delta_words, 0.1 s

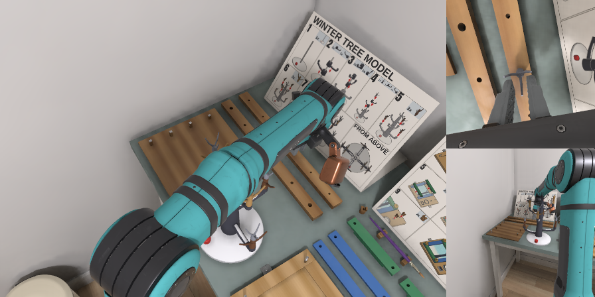R 208 882 631, -7 99 12, 85 0 53, 18. Base. Camera 925, 0 81 58, 100 0 0

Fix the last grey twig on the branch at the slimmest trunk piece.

R down 5
